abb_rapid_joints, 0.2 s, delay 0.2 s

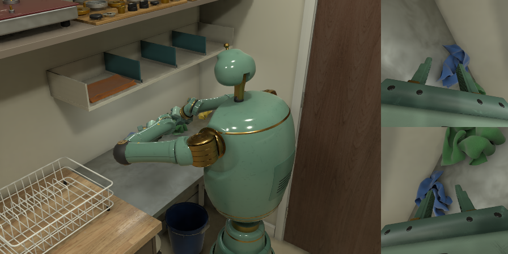R joints 68 42 -72 119 53 -99 -31, 561 -166 992, 76 -1 -65, -48 -69 -55, 45. L joints 84 24 -91 111 60 -105 -11, 557 61 991, 76 1 -64, 47 -69 55, 53. Torso joints 332. Base. Camera -601 1160 1919, 54 -69 -48, -79 -61 -1
T_ROB_R: MoveAbsJ [68.2,41.7,-72.4,118.8,53.3,-99.3,-30.7], vmax, fine, tool0;
T_ROB_R: g_MoveTo 45.2;
T_ROB_L: MoveAbsJ [83.8,24.4,-91.2,110.8,59.5,-105.2,-11.1], vmax, fine, tool0;
T_ROB_L: g_MoveTo 53.1;
Set_torso [331.7];
Set_base [0.0,0.0,0.0];

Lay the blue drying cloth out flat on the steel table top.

T_ROB_R: MoveAbsJ [66.2,38.2,-68.7,111.9,51.6,-95.9,-21.4], vmax, fine, tool0;
T_ROB_L: MoveAbsJ [80.9,22.7,-87.4,104.8,57.0,-102.0,-2.0], vmax, fine, tool0;
Set_base [0.0,-0.2,0.0];
